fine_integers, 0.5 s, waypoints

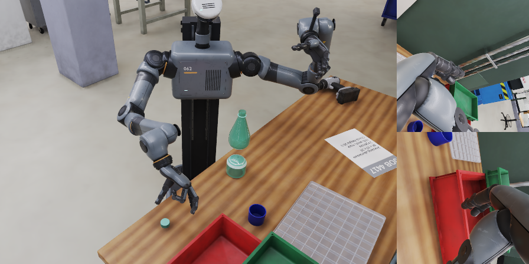R 756 -115 164, 49 -17 -86, 24 97 -6, 96, tips 17 -13 122, 29 106 123, 6 107 125, -13 40 67. L 458 337 542, 75 -67 -2, -61 -70 38, 96, tips 17 13 122, 29 -106 124, 6 -107 125, -18 -107 121. Camera 1472 -78 1009, -79 4 -61, 4 100 1
75628,-11497,16424,2923,25893,-1660,9600,1692,-1292,12187,2906,10603,12347,560,10696,12458,-1306,3973,6680,45833,33686,54213,18073,-3104,15198,9600,1683,1262,12196,2905,-10594,12350,560,-10686,12460,-1799,-10704,12098

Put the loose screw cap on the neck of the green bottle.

72472,-13144,15683,5072,30113,-459,9600,1683,-1259,12197,2905,10594,12350,560,10686,12460,-1289,3974,6671,45771,33805,54207,18061,-3106,15202,9600,1683,1262,12196,2905,-10595,12350,560,-10686,12460,-1800,-10704,12098
